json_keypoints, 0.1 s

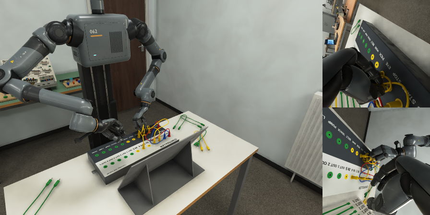R 404 -108 202, 48 56 -67, -76 65 0, 24, tips 17 27 123, 25 67 125, 6 67 125, -13 40 67. L 278 100 93, 45 5 -89, 4 100 7, 3, tips 18 -35 124, 24 -53 124, 6 -56 125, -14 -43 58. Base. Camera 1104 -448 763, -68 57 -46, 63 77 2
{"right": {"points": [347.1, -175.4, 283.1, 421.2, -122.0, 202.3, 387.8, -93.5, 202.4], "thumb": [16.6, 26.7, 123.3], "index": [25.3, 66.9, 124.9], "middle": [5.6, 67.3, 125.0], "ring": [-13.1, 40.5, 66.7]}, "left": {"points": [224.1, 94.6, 199.8, 278.7, 111.9, 93.8, 277.8, 88.9, 92.1], "thumb": [17.8, -34.5, 123.5], "index": [24.0, -52.5, 124.0], "middle": [5.6, -55.5, 124.9], "ring": [-13.5, -42.5, 57.8]}, "base": [0.0, 0.0, 0.000]}

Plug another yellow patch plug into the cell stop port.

{"right": {"points": [347.5, -175.6, 283.1, 421.6, -122.1, 202.2, 388.3, -93.8, 202.3], "thumb": [16.6, 26.8, 123.3], "index": [25.7, 66.8, 124.9], "ring": [-13.1, 40.5, 66.6]}, "left": {"points": [231.9, 98.6, 202.3, 280.3, 112.9, 93.0, 279.6, 92.9, 91.9], "thumb": [17.7, -41.6, 121.5], "index": [24.0, -51.4, 123.3], "middle": [5.6, -50.7, 122.7], "ring": [-13.5, -42.5, 57.9]}}
